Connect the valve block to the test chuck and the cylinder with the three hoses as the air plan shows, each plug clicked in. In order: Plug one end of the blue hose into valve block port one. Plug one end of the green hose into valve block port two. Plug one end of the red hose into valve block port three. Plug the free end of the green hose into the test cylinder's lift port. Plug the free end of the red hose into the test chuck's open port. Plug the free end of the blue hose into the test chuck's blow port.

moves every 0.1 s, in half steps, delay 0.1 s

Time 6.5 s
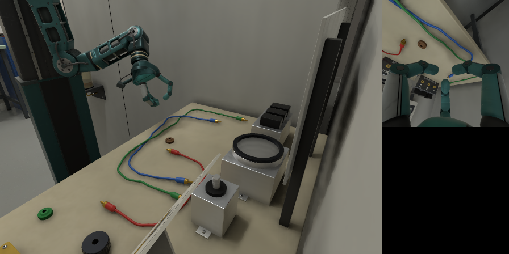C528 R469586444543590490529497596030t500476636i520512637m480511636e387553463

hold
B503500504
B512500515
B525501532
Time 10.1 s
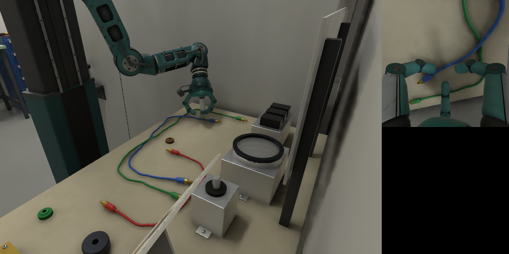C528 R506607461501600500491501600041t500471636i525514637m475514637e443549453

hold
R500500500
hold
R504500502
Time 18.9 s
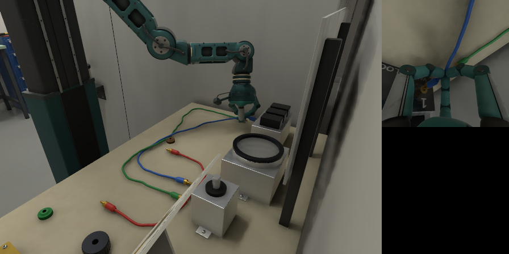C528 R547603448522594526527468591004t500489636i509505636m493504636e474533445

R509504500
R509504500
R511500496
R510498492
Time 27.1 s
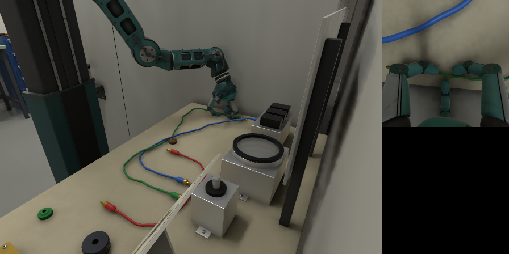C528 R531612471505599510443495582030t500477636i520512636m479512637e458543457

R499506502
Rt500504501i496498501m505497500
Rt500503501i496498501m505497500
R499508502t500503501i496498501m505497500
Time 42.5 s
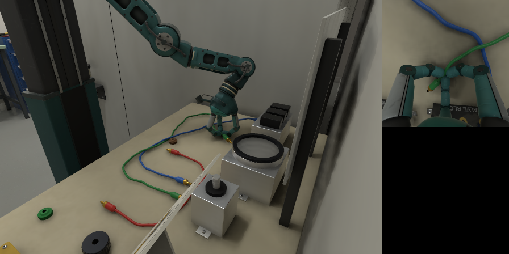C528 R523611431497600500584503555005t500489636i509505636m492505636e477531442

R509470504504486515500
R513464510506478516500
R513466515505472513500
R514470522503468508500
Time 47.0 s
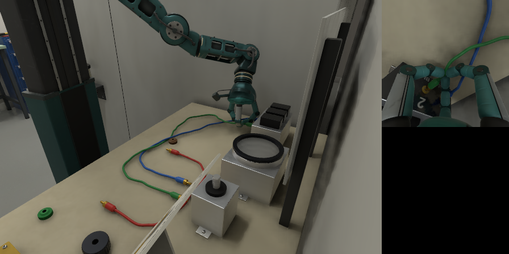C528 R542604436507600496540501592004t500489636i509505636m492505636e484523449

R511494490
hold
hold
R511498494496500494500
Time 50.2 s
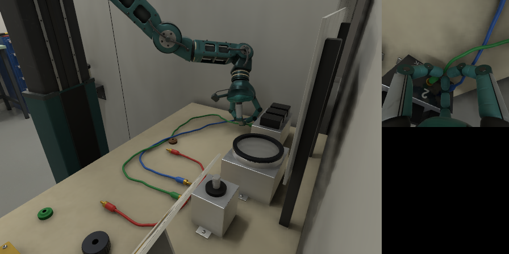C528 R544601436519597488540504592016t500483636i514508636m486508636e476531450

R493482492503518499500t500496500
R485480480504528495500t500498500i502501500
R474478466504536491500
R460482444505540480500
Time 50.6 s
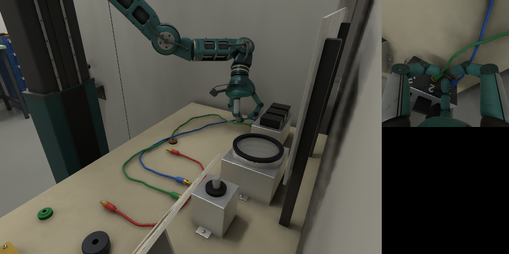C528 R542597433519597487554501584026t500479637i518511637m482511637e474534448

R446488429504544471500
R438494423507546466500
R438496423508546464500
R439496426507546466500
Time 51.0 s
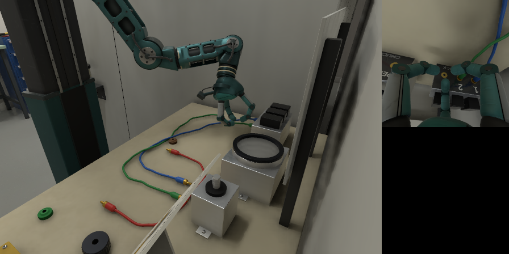C528 R531594418535592483576482562026t500479637i518511637m482511637e456545440

R442494430508546468500
R444494435511548472500
R445496438512550473500
R448496441514550474500
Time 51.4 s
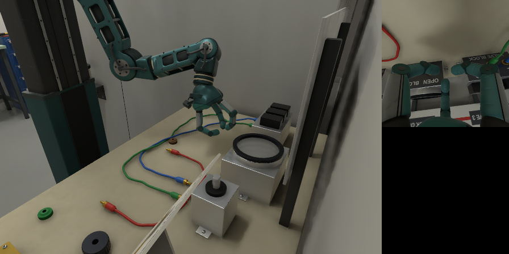C528 R519593403548584474586460530026t500479637i518511637m482511637e441550437

R449496444515550476500
R451496444514550478500
R452498445515550481500
R455500449515552481500
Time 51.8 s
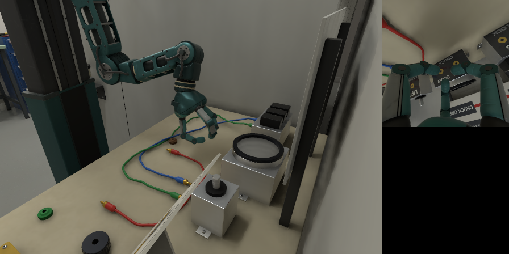C528 R508592390551578464582443493026t500479637i518511637m482511637e433552436

R457500450516552483500
R456500451516552483500
R455502449516552483500
R456504451517552486500
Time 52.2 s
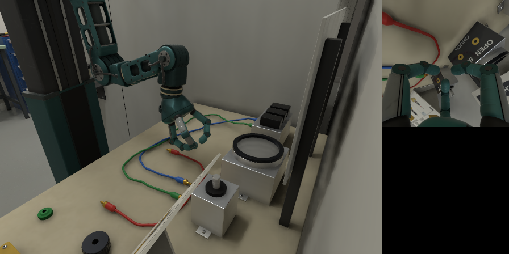C528 R498592379545577454563436456026t500479637i518511637m482511637e430552435

R458504452519554487500
R459504450519554487500
R459506450518552489500
R459506450518552489500
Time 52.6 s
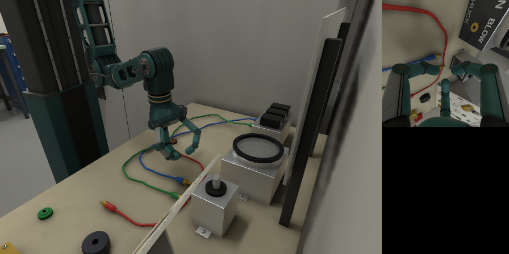C528 R488593368534579450533440427026t500479637i518511637m482511637e430552431

R458508452519554491500
R456510451521554492500
R457512450523552493500
R455514449524550496500
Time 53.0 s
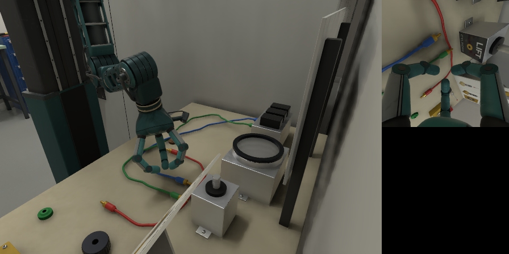C528 R478595358520585452497451413026t500479637i518511637m482511637e431550423

R456518447527550499500
R455522444532548502500
R455524444536544503500
R458522452537534506500
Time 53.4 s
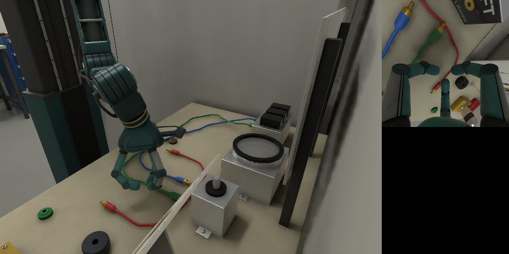C528 R470599348506593464467468411026t500479637i518511637m482511637e433547413

R464520464535524505500
R471516476531514503500
R478514486528508502500
R486514492522506501500
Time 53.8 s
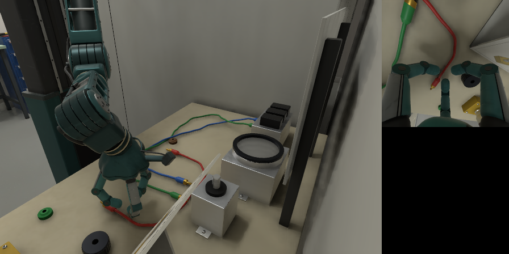C528 R461604340498600492450492414026t500479637i518511637m482511637e434534391

R493514497513504500500
R496512498507502499500
R498508499503502499500
hold
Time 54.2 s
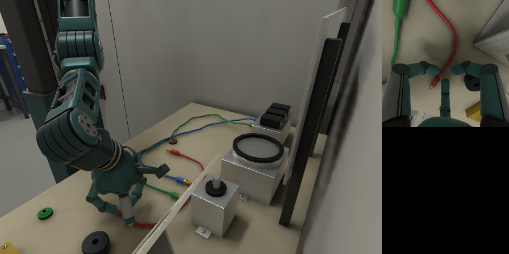C528 R459607340498600501447500415026t500479637i518511637m482511637e435529385

hold
hold
R499500502
R494500504
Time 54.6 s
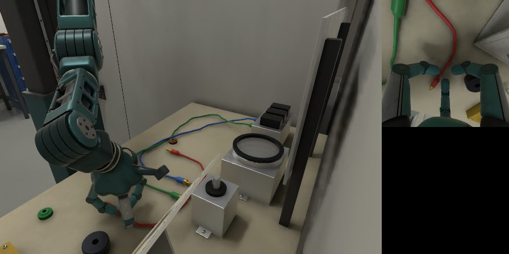C528 R459607340498600501447500415026t500479637i518511637m482511637e435529385

R491502505
R490504507
R493506506500498500500
R494508504
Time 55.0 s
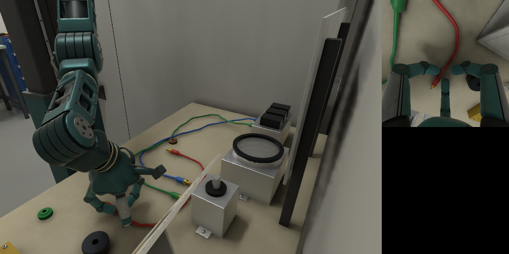C528 R457608341499600501447500415026t500479637i518511637m482511637e434531386

R497510503
R499510502
R500510500
R500510500
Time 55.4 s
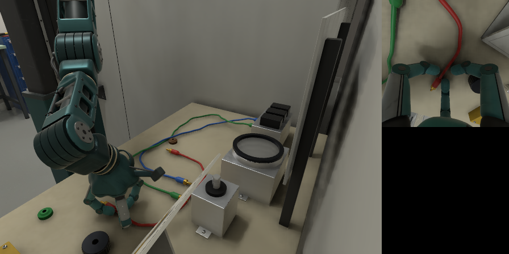C528 R457610341498600501448500415026t500479637i518511637m482511637e434530386

R500510500
R500508500
R500508500
R500508500
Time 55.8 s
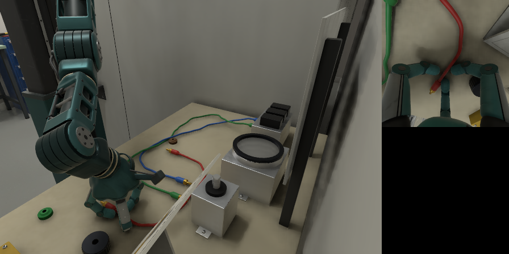C528 R457612341499600501448500415026t500479637i518510636m482511637e434529385

hold
R499506502
hold
Rt500505500i496498500m504498500
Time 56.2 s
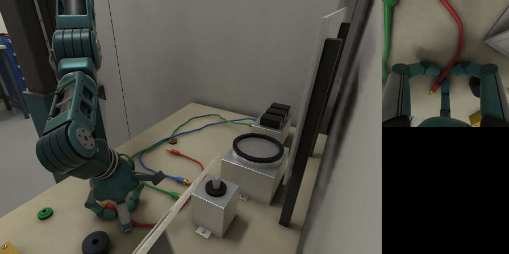C528 R457612341499600501448500415025t500479636i518510636m482511636e434529384

hold
Rt500505500m504498500
Rt500503501i497498501m504498501
Rt500503501i497498501m504498501
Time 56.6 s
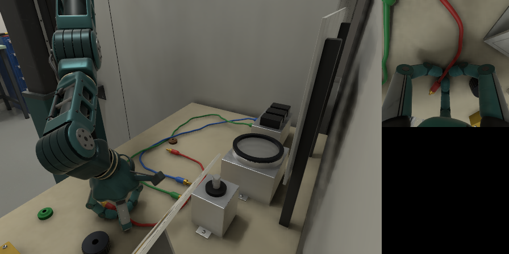C528 R457612341499600501448500415014t500485636i514508635m486508636e434529384

R499506502t500503501i497498501m504498501
Rt500504500i496498500m504498500
R500500500t500504500i496498500m504497500
Rt500502500i496498500m502499500
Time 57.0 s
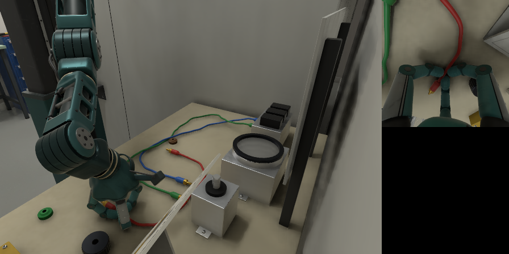C528 R457612341499600501448500415010t500488637i512507637m489507637e434529384

Rt500499499i495497499m500500499
Rt500502498i498499498m503498498
Rt500504498i497498497m505497497
hold
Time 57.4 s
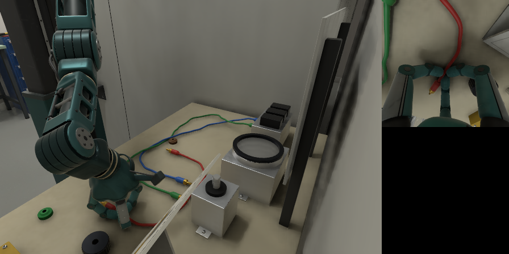C528 R457612341499600501448500415008t500487637i510506636m489506637e434529384

Rt500507496i493496495m509495494
R499502502t500512491i486492488m515491487
Rt500516488i481489482m520489482
hold
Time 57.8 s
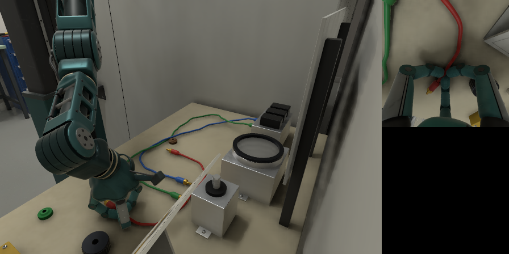C528 R457612341499600501448500415005t500489636i510506636m492505635e434529385

hold
Ri482489483
hold
R502494501
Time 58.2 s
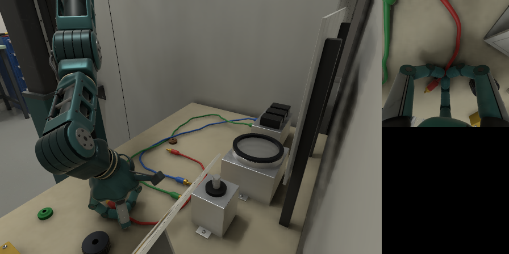C528 R457612341499600501448500415005t500489636i510505636m492505635e434529385

R502488501500498500500
R503482499502492501500
R505478498504484500500
R510464493509478504500
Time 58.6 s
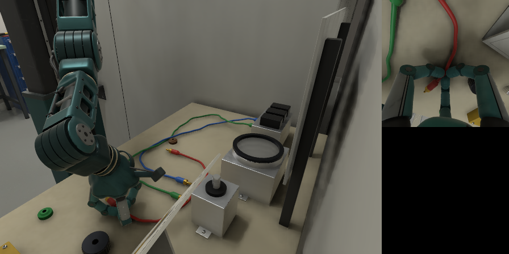C528 R457609341498600502453501412004t500489636i509505636m492505635e434528384

R518454490509478513500
R537454486494492523500
R553462485477502527500
R555476494464502517500
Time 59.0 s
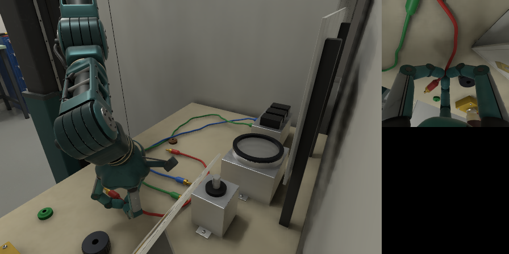C528 R464600338484599498461492409004t500489636i509505636m492505635e443524383

R549484503460496501500
R543488513459486493500
R536480517458474490500
R531474523459466488500
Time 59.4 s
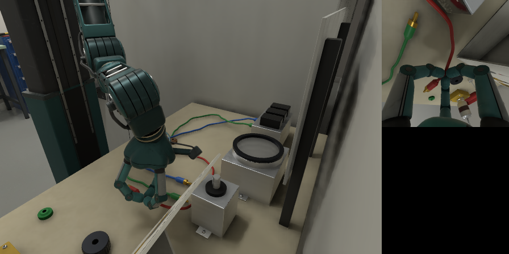C528 R474596339488594467469465412004t500489636i509505636m492505635e443538400

R528468526461462489500
R524464529464458492500
R523462532467456496500
R521464531470454497500
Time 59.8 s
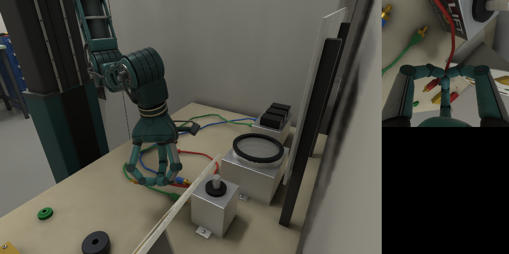C528 R480588344508581443492443418004t500489636i509505636m492505635e438547416

R519464531473452501500
R519466531473452505500
R519470531476452509500
R522476530477452512500
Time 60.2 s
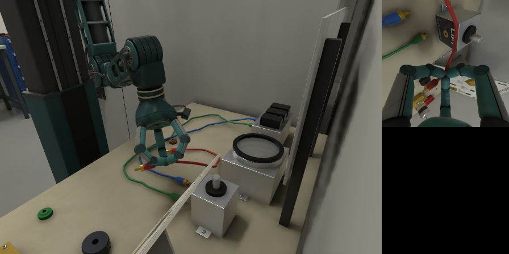C528 R485580351528570434522429433004t500489636i509505636m492505635e433550425

R522480530478452514500
R521484531481450518500
R522488530484450521500
R524494529486452522500
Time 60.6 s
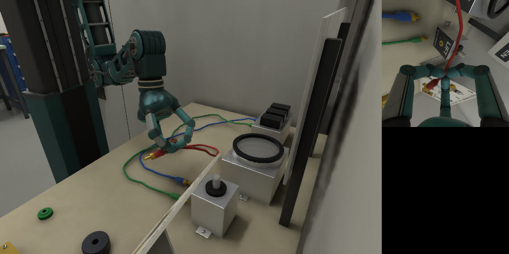C528 R490576357544565438552426458004t500489636i509505636m492505635e432551430

R526498529485454524500
R525502531487454525500
R525504531489454528500
R527506532491454529500
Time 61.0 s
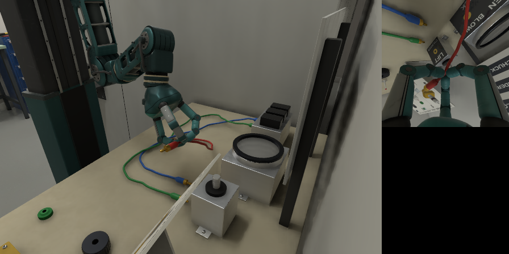C528 R495577364551569448575435487004t500489636i509505636m492505635e433551431

R529506533491454529500
R528508535490454531500
R529508537490454531500
R529508542493454530500
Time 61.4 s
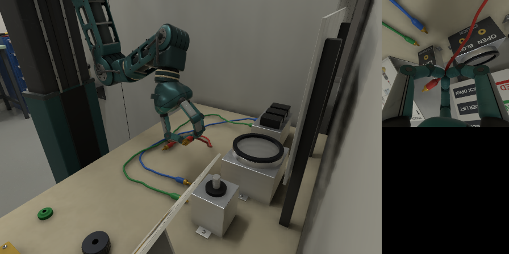C528 R502579372550577461587454519004t500489636i509505636m492505635e437551431

R530506549493454530500
R532504556493454530500
R532502565494452528500
R533502572494452523500
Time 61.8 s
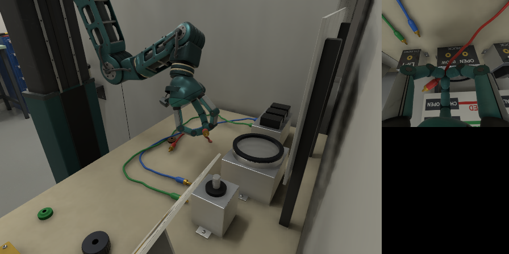C528 R508580384543586474582475551004t500489636i509505636m492505635e441550433

R530502579496450523500
R527506585497450525500
R526510587497450525500
R527518585499454526500
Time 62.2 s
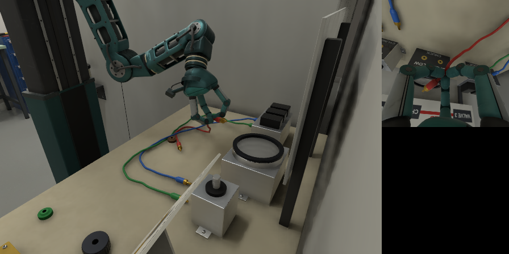C528 R513581400536592484564488576004t500489636i509505636m492505635e444550436

R528526583502458529500m517490485
R532532580501462531500
R532534578501466531500
R534536570504472526500
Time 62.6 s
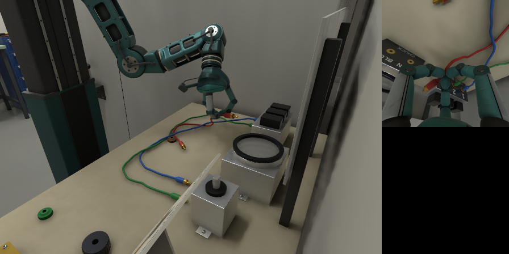C528 R520588420515599493537501593004t500489636i509505636m492505635e454546442

R532540554504480520500
R529540533502488510500
R525536512503492503500
R521530497502496501500
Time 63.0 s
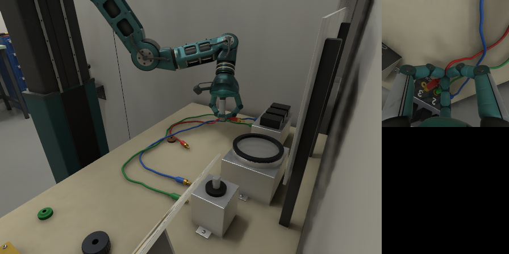C528 R527597429506600496526502597004t500489636i509505636m492505635e462542445

R516520490
R510512492
R504508495
hold
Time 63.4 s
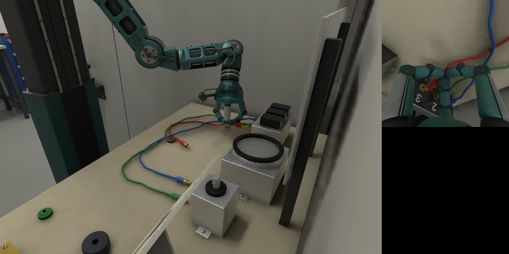C528 R529600427505600496526502597004t500489636i509505636m492505635e464541444

R501500498t500515489
hold
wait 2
R502500501
R504502500501502503500
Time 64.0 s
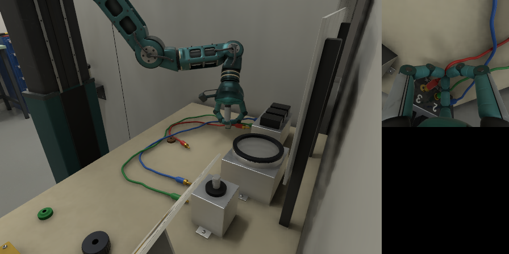C528 R529600427506600496526502597004t500489636i509505636m492505635e464541444

R507504499504504506500
R508504497504506506500
R508504497504506506500
R508504497505506509500
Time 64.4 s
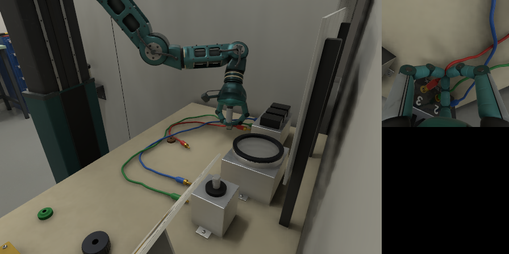C528 R531601427501600499529501596004t500489636i509505636m492505635e469537443

R507504499506504507500
R507502499503504503500
R507502499501502503500
R507504499
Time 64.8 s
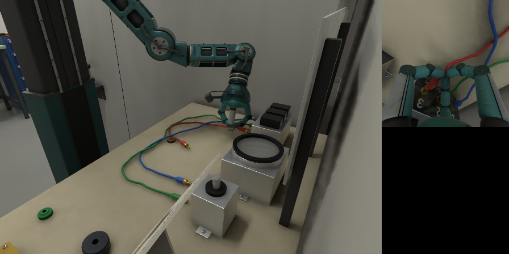C528 R532602426497600501532500595004t500489636i509505636m492505635e474533442

R507506499
R507506499
R510506498i481489483
R512506497
